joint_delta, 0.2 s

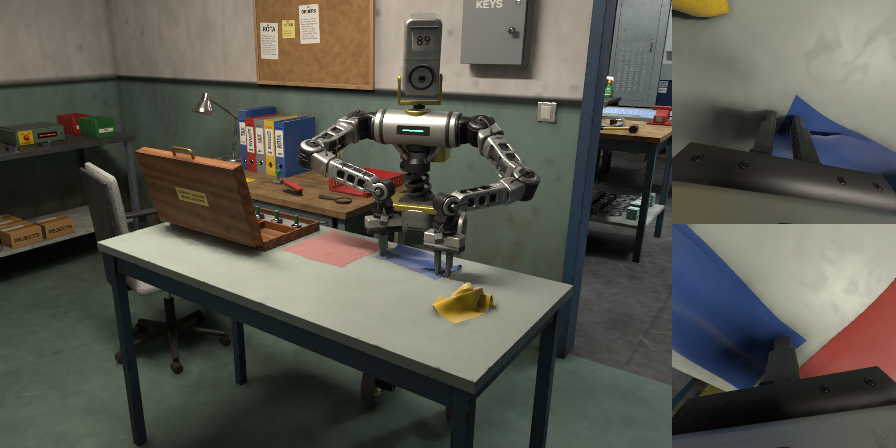R joints 79 16 -105 95 77 -74 49, 388 -12 14, 0 1 -100, 56 -83 0, 0. L joints 58 38 -70 85 66 -87 32, 485 206 14, 0 0 -100, -20 -98 0, 21. Torso joints 464. Base. Camera 2089 550 680, -88 -37 -30, -39 92 -1

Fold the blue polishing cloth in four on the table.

R499499499498500500499500 L501499500493500502494505 B500500500
